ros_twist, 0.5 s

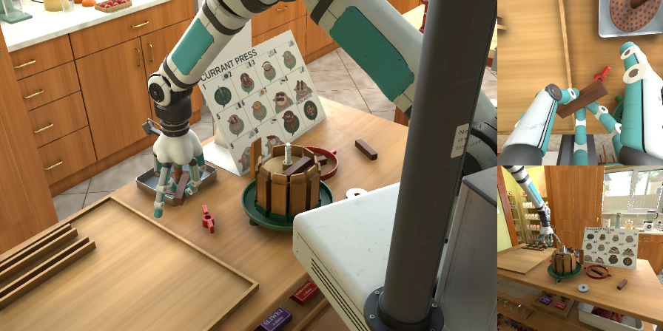R 581 272 139, 1 0 -100, -51 -86 -1, 18, tips 0 -17 146, 92 -30 144, 10 14 146, -9 14 146, -94 -30 143. Base. Camera -372 504 847, 77 -32 -56, -40 -92 -3

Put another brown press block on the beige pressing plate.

twist: {linear: {x: -0.004, y: -0.249, z: 0.135}, angular: {x: 0.01, y: 0.01, z: -0.57}}
gripper: {position: 0.003}
thumb: {thumb_x: 0.000, thumb_y: 0.000, thumb_z: 0.000}
index: {index_x: -0.002, index_y: 0.001, index_z: 0.001}
middle: {middle_x: 0.000, middle_y: 0.000, middle_z: 0.000}
ring: {ring_x: -0.003, ring_y: -0.002, ring_z: 0.000}
little: {little_x: 0.000, little_y: 0.000, little_z: 0.000}
cmd_vel: {linear: {x: 0.000, y: 0.000}, angular: {z: 0.000}}
